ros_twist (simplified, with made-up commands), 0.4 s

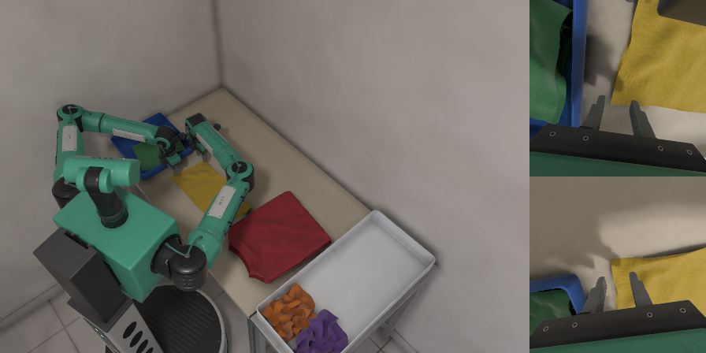R 625 168 53, 1 1 -100, -30 -95 -1, 38. L 494 224 54, 0 0 -100, -30 -95 1, 40. Base. Camera -299 -758 1543, 52 33 -79, 54 -84 0

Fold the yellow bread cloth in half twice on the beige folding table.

right_twist: {linear: {x: -0.001, y: -0.007, z: 0.005}, angular: {x: 0.00, y: 0.00, z: 0.00}}
right_gripper: {position: 0.043}
left_twist: {linear: {x: -0.002, y: -0.004, z: 0.004}, angular: {x: -0.01, y: 0.00, z: 0.00}}
left_gripper: {position: 0.040}
cmd_vel: {linear: {x: 0.000, y: 0.000}, angular: {z: 0.000}}
